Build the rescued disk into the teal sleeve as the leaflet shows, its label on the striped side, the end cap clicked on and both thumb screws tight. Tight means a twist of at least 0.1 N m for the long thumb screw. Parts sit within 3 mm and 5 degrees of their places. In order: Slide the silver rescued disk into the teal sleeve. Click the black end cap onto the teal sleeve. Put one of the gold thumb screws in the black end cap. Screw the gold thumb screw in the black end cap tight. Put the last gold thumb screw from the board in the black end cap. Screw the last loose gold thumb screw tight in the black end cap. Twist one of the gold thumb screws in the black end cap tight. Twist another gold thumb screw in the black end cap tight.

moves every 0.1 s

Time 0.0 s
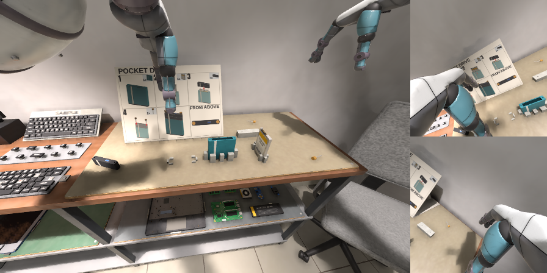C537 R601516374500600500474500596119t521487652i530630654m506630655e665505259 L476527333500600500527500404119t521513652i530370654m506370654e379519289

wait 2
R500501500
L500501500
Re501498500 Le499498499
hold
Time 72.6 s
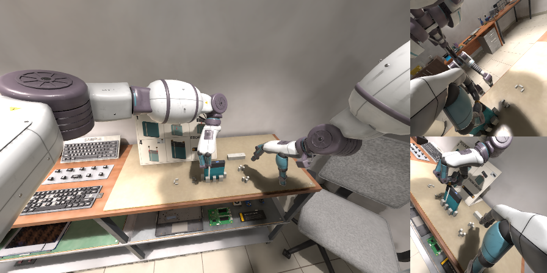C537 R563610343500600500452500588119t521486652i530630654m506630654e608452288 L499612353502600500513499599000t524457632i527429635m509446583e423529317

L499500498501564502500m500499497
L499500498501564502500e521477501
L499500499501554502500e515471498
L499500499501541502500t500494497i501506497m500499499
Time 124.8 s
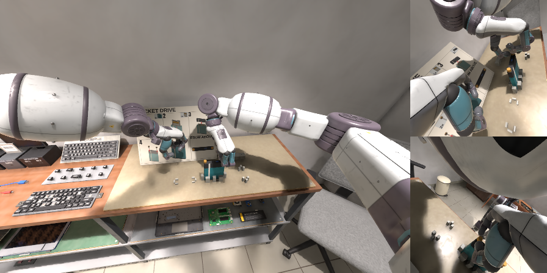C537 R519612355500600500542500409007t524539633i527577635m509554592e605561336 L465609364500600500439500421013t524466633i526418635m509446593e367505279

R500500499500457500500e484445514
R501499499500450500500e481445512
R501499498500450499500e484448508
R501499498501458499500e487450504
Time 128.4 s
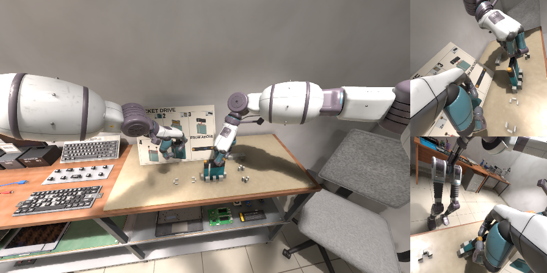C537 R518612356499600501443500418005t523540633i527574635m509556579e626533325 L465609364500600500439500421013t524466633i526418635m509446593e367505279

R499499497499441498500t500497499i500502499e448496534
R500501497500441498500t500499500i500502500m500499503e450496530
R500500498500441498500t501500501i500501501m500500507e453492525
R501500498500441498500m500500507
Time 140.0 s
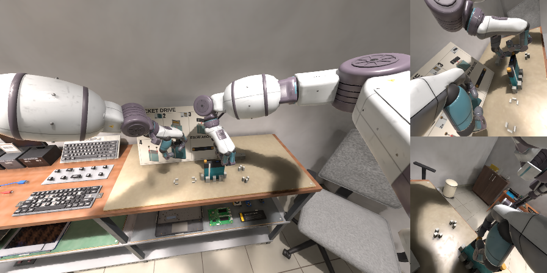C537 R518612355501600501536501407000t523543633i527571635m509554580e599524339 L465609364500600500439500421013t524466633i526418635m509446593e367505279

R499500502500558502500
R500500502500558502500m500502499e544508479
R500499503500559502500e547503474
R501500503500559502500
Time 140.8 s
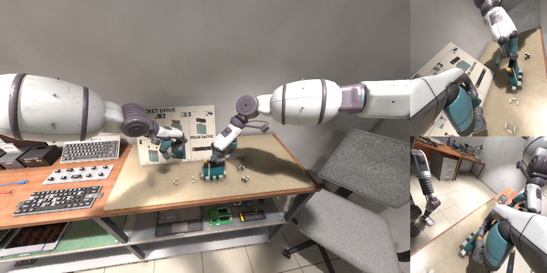C537 R518612357502600500406502465000t524543633i527571635m509556579e631526319 L464609364500600500439500421013t524466633i526418635m509446593e367505279

R500500500501540502500
R500500500501525502500t501505498i501496498e520507481
R500500500501501502500t500501500i500499500
R500501500501478501500t500499500i500501500
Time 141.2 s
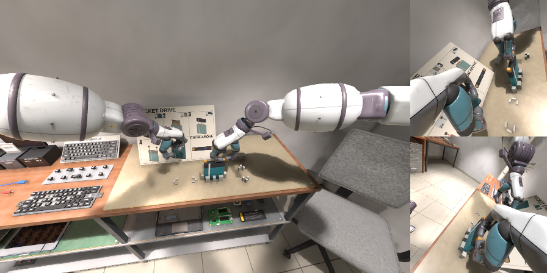C537 R518612357501600500400501490001t523543633i527571635m509556579e639527312 L465609364500600500439500421013t524466633i526418635m509446593e367505279

R498500500500461500500e476506524
R497501499500452500500t500499499i500501499
R497500499500446500500e459502535
R499500498500443499500t500496500i499504500
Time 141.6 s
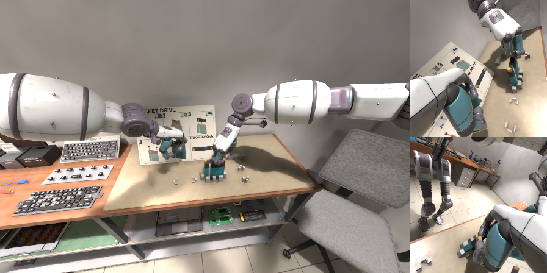C537 R518612356499600501431500428003t523541633i527573635m509556579e629530322 L465609364500600500439500421013t524466633i526418635m509446593e367505279

R498499498499442499500t500495500e449498536
R499500498499441498500t501497500i500504500m500499502e448496533
R499500498500441498500t501500500i500502500m500499507e451494528
R499500498500441498500m500500507e455493523
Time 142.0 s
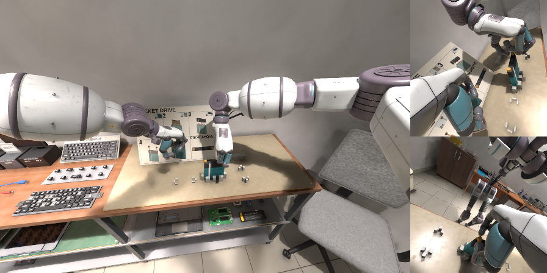C537 R518612355498600501505501400008t524538633i527578635m509555583e610529334 L465609364500600500439500421013t524466633i526418635m509446593e368505279

R500500497500441498500m500500508e459493519
R501499498500441498500m499500507e466490514
R502499498501441498500m499499506
R502499499501443498500e481489506
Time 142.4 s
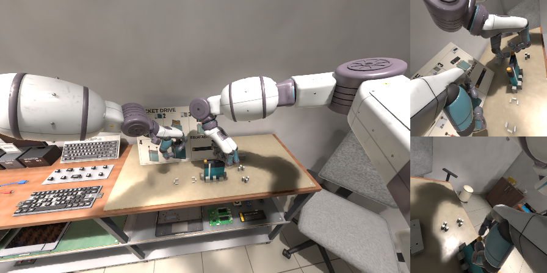C537 R519612355499600500576501435007t524538633i526578635m508554592e597527340 L465609364500600500439500421013t524466633i526418635m509446593e368505279

R501500499501452498500e486483503
R501499500501464498500t500501500i500499500e486475501
R501500500501480499500t500505500i500495500
Re497489499
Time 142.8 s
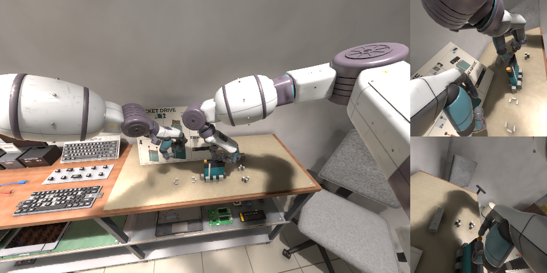C537 R519612355500600500596500471005t524540633i526576635m508554593e593520341 L465609364500600500439500421013t524466633i526418635m509446593e368505279

R500499500500499500500i501495500
Rt500498500i500500499
Rt500501499i500497498m500500499
Rt501505497i501495497m501500496
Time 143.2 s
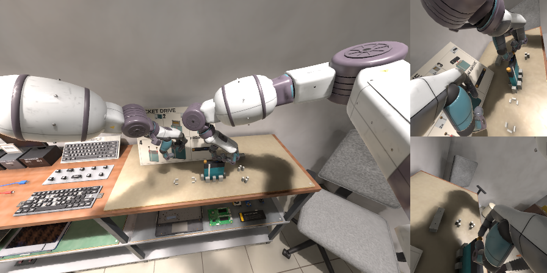C537 R519613355500600500596501472001t524542633i527572634m508554592e592519341 L464610364500600500439500421013t524466633i526418635m509446593e368505280

Rt501508497i501493497
R500500500500502500500m500500496
R500500500500511500500t500508497i501493497m500500496
R499500500500523500500m500500496
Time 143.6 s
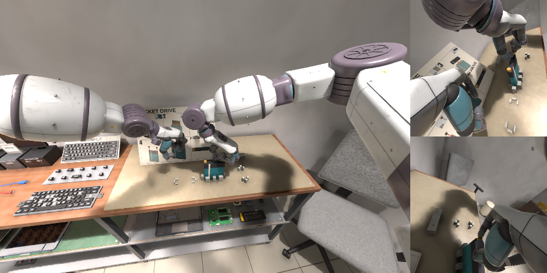C537 R519613355500600500594500467000t524543632i527572634m509554587e592520341 L464609364500600500439500421013t524466633i526418635m509446593e368505280

R498500501500539500500t501507497i501492497m500500496e504506500
R498500501500550500500m500500496
R498500502500557500500m500500496e520508494
R498500502499558501500
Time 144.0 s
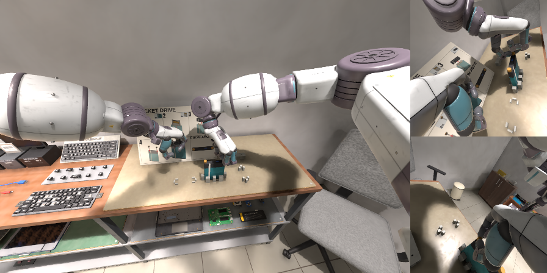C537 R519612355501600501547501412000t524543632i527571635m509554581e597522340 L465608364500600500439500421013t524466633i526418635m509446593e367505279

R499500502499558501500m500501497e535508486
R500501502500558502500e540507482
R499500503500558502500
R500500502500559502500e548505473
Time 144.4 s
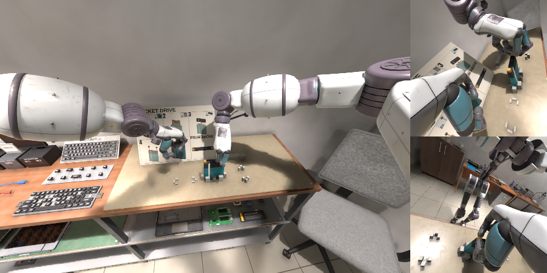C537 R518612356501600500469501405000t524543632i527571635m509555579e611525333 L465609364500600500439500421013t524466633i526418635m509446593e367505279

R501501502500559502500
R501500502501558502500e549499465
R501500502501555502500
R501500502501552502500e539494466
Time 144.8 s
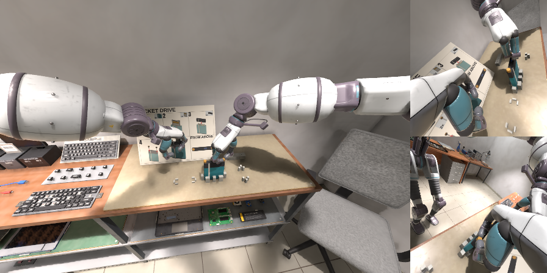C537 R518612357502600500411502455000t524543632i527571635m509555579e629524321 L465608364500600500439500421013t524466633i526418635m509446593e367505279

R501500501500545502500e533500469
R501500500501536502500i501494497
R500500500501515502500t501503499i501497499
R500500499501491501500t500499500i500500499
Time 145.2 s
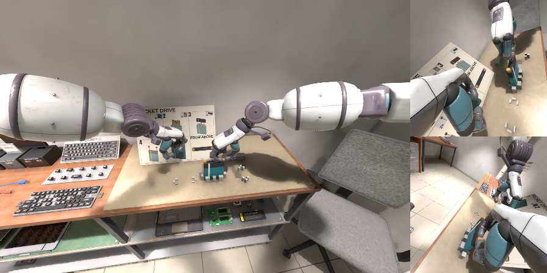C537 R518612357500600500400500491000t524543632i527571635m509555579e638524312 L464609364500600500439500421013t524466633i526418635m509446593e367505280

R499501500501470500500i500501500
R498501500500457500500t500499500
R498501499500449500500t500499500i500501500e464508533
R498500499500445500500t500498500i500502500e456502536
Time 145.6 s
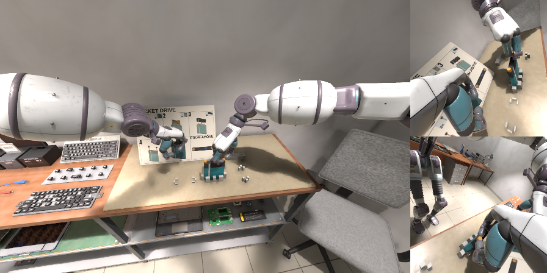C537 R518612356499600501423500436003t524541633i527573635m509555579e630528320 L465609364500600500439500421013t524466633i526418635m509446593e367505279

R498500498500443499500t500496500i499503500
R498499498500442498500t500498500i499503499e449497534
R499501497500441498500m500500502e449496531
R499499498500441498500i500502500m500499507e450493527
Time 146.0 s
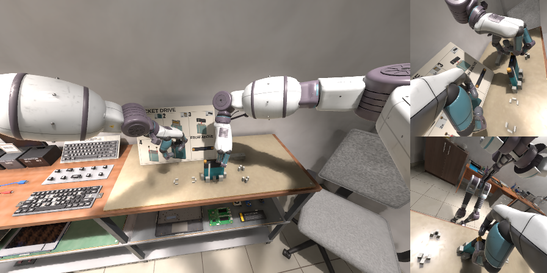C537 R518612355498600501493501400007t524538633i527576634m509555580e613528333 L465609364500600500439500421013t524466633i526418635m509446593e368505279

R500500498500441498500m500498509e454491522
R501499498500441498500i500501501m500499509
R502499498501441498500m500500507e466491513
R502500498501441498500e474491509
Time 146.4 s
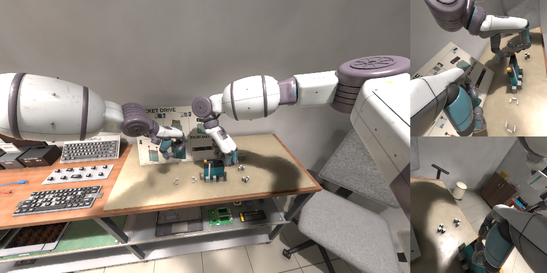C537 R519612355498600500568501426007t524538633i527577635m509554591e598525340 L465609364500600500439500421013t524466633i526418635m509446593e368505279

R501499499501446498500
R502500500501457498500m500501501e490489502
R502500500501471499500
R501499500501486499500
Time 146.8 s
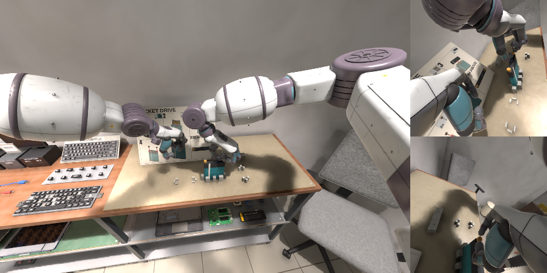C537 R519612355499600499595501469007t524538633i527577635m509554593e594522341 L465609364500600500439500421013t524466633i526418635m509446593e368505279

R500500500
hold
hold
Rt500501501i500499500
Rt500505501i500495500
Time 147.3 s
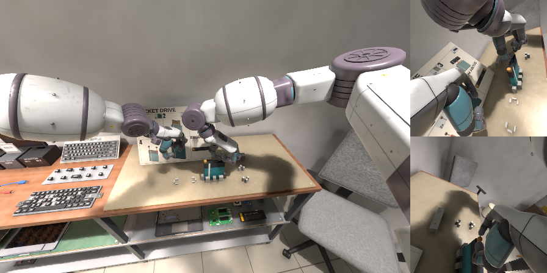C537 R519612355500600500596500472007t524539633i527577635m509555593e593522341 L465609364500600500439500421013t524466633i526418635m509446593e368505279

hold
Rt500504500i500495500
Rt500499499i500500499
Rt501502498i501498498m500500498
Rt501506497i501495497m500499496
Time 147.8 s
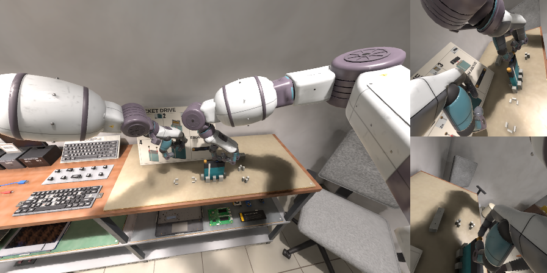C537 R519612355500600500596500472002t524542633i527573635m509555592e593522341 L465609364500600500439500421013t524466633i526418635m509446593e368505279

Rt501508497i501493497
R500499500500501500500t501507497m500500496
R500499500500510500500t501508497i501493498m500500496
R500499500500522500500i501493497m500500496
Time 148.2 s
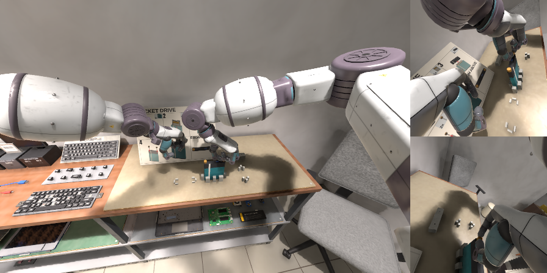C537 R519612355500600500595500467000t524543633i527571634m509554587e593522341 L465609364500600500439500421013t524466633i526418635m509446593e368505279

R499500501500537500500t501509497m500500496e506506499
R498500501500549501500i502492496m500500496
R498501501500557501500e519509494
R499501501499559501500m500500497
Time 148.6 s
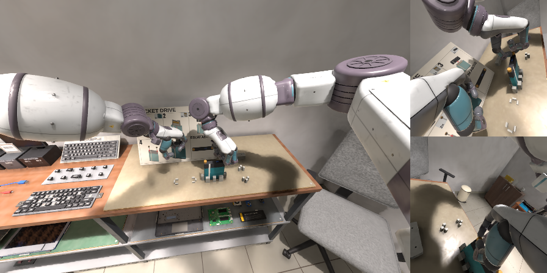C537 R519612355500600501558501418000t523544633i528571635m509554582e598525340 L465609364500600500439500421013t524466633i526418635m509446593e368505279

R499500502499558501500e531506487
R499500502500558501500m500501498
R499500502500558501500e545506477
R500501502500559502500e548507473
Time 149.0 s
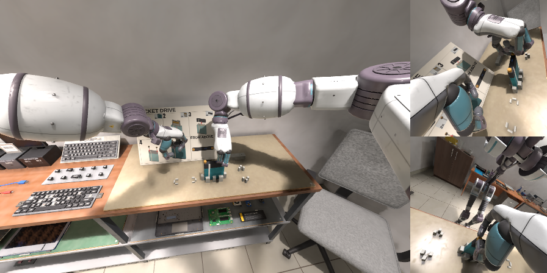C537 R518612355502600501480501402000t523544633i528571635m509555579e612528334 L465609364500600500439500421013t524466633i526418635m509446593e367505279

R500501502500559502500e550502468
R501500503501558502500
R501501501501555502500e546500464
R501501501501553502500e542497464
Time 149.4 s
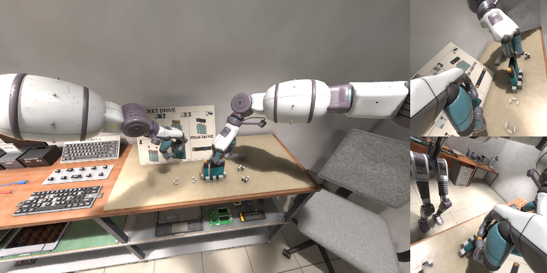C537 R518612356502600500416502446000t523544633i528571635m509555579e630528321 L464609364500600500439500421013t524466633i526418635m509446593e367505279

R501500501501546502500
R501500501501537502500t503508496i501493497m500501499e525493475
R500500500501517502500t501504498i500496498
R499500499501494501500t500499500i500500499m500499500
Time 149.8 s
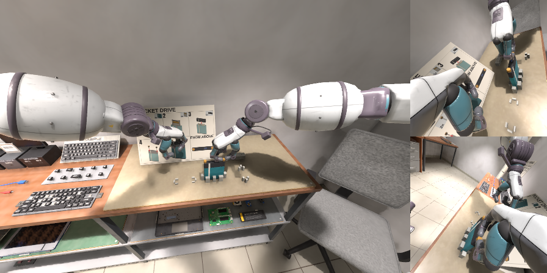C537 R518612357501600500400501493000t524544633i528571635m509556578e639525312 L465608364500600500439500421013t524466633i526418635m509446593e367505279

R498501500500472500500i500500499m500499501e485506516
R498501500500458500500t500499500i500501500
R497500499500450500500i500501500e465505532
R498501498500445500500t500499500i500502500e458502535
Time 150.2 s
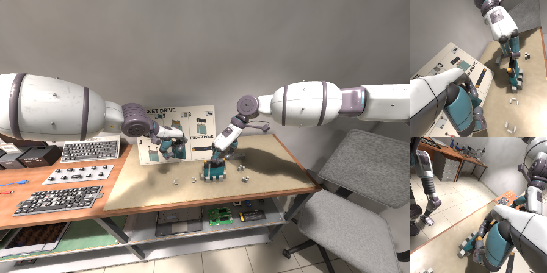C537 R518612356500600501416500446002t523542633i528573635m509555579e631529320 L465609364500600500439500421013t524466633i526418635m509446593e367505279

R498500498499442499500t500496500i500504500
R498499498499441499500i500503500e448497535
R498500497500441498500t500498500m500500503
R499499498500441498500i499501500m500500507e450493527
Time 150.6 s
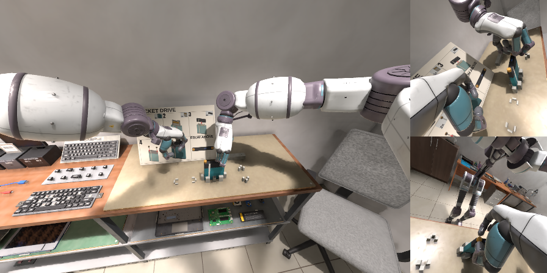C537 R518612356498600501481501402007t523538633i528576635m509555580e613528333 L465609364500600500439500421013t524466633i526418635m509446593e368505279

R501501497500441498500t501501500i499501500m500500507e455493522
R501500498500441498500m500500507
R501500498501442498500m500500506e467491513
R501501498501442498500m500500505e474488509
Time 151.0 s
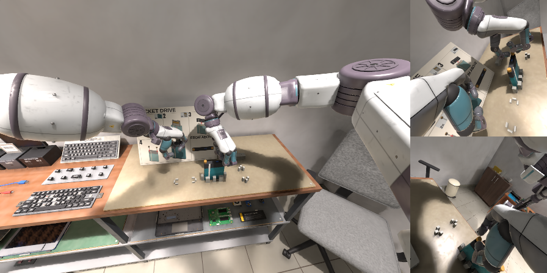C537 R519612355498600500558501418006t524539633i527577635m509555590e599526340 L465609364500600500439500421013t524466633i526418635m509446593e368505279

R502500499501445498500
R502498500501455498500e490489502
R502500499501469498500t500503500i500498500
R501500500501485499500t500505500i500496501
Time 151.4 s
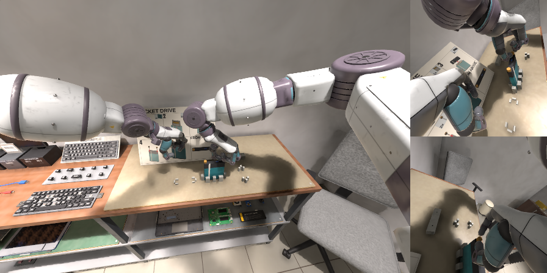C537 R519612355499600500595501468005t524540633i527577635m509555592e594523341 L465609364500600500439500421013t524466633i526418635m509446593e368505280

Ri500496501
Rt500499500i500495500
R500500500t500500499i500499499
Rt501504498i501497498m500500497
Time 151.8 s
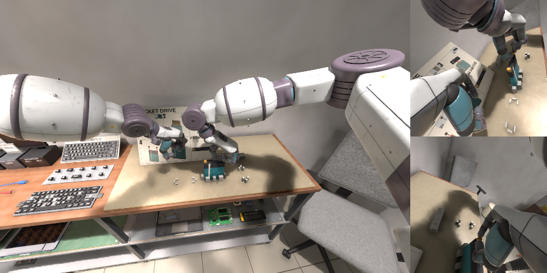C537 R519613355500600500596500472002t524541633i527572636m509555592e594523341 L465609364500600500439500421013t524466633i526418635m509446593e368505279

Rt501508496i501495496m500499496
Rt501508497i501494497m500500496
R500500500500504500500t501508497i501493497m500500496
R500499500500514500500m500500496
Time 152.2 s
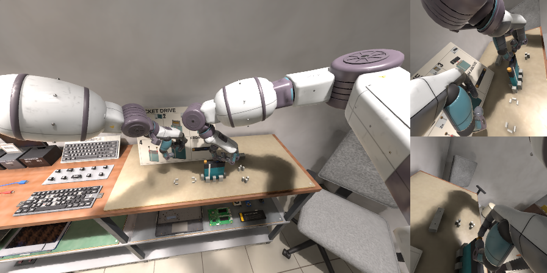C537 R519613355500600500595500470000t524544632i527572635m509555587e594523341 L465609364500600500439500421013t524466633i526418635m509446593e368505279

R499499500500528500500t501508497m500500496e503505500
R499500501500543500500i501492497m500500496
R498500502500553500500m500500496e514508496
R498500502500557501500
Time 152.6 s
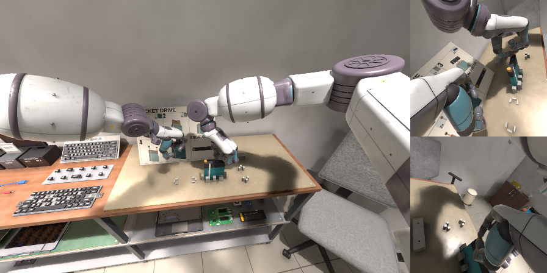C537 R519612355501600501567500426000t524544632i527572635m509555582e596525340 L465609364500600500439500421013t524466633i526418635m509446593e368505279

R498500502500558501500t502508497m500501497e528506489
R499501502499559502500
R499500503499559502500e542506480
R500500502500558502500
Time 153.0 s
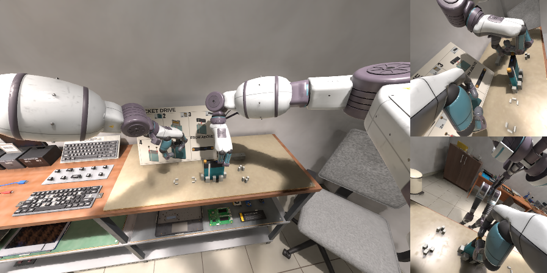C537 R518612355501600501492501400000t524544633i527571635m509556579e609528335 L465609364500600500439500421013t524466633i526418635m509446593e367505279

R500500502500558501500e548501471
R500500502500558502500
R500500502500558502500e547499465
R502501501501555502500
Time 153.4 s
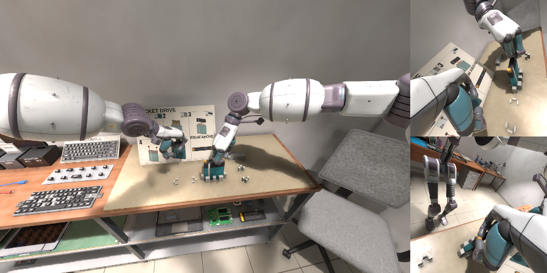C537 R518612356502600500423501437000t524544633i527571635m509556579e627528323 L465609364500600500439500421013t524466633i526418635m509446593e367505279

R501500501501551502500e539495465
R500500501501542502500
R500500500501531502500t501507497i501494497
R499501500501508502500t500502499i500498499e507500493
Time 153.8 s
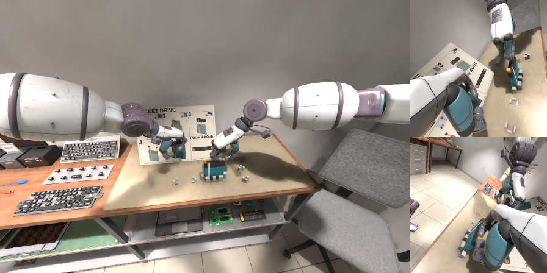C537 R518612357501600499401501487000t524544633i527571635m509556579e639526313 L465608364500600500439500421013t524466633i526418635m509446593e367505279

R499501500501485501500t500499500i500501500
R498501500501465500500e479505521
R498501499500454500500t500499500i500501500
R497500499500448500500i500501500e461503534
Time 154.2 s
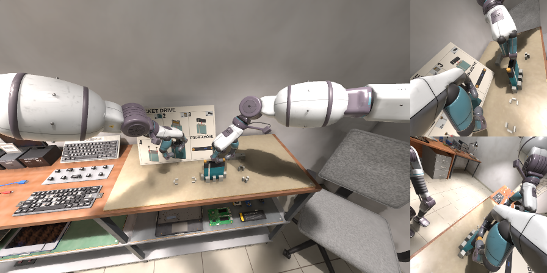C537 R518612356500600501411501455002t524542633i527573636m509556579e633528318 L465609364500600500439500421013t524466633i526418635m509446593e367505279

R498501498499444499500t500497500i500503500
R498500498500442499500t500496500i499504500e450498536
R498501497499441499500m500500501
R499499498500441498500t500499500m500499506e449495530
